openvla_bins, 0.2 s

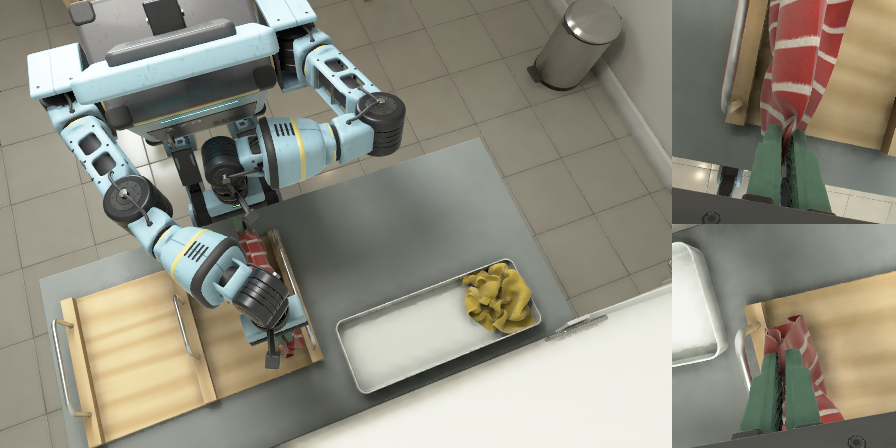R -102 223 1005, 10 50 86, -94 34 -9, 5. L -195 5 1085, 4 56 83, -94 31 -16, 6. Base. Camera 1205, 4 -35 -94

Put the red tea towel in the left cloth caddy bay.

127 130 135 128 130 127 10 128 130 134 125 119 131 12 128 128 128
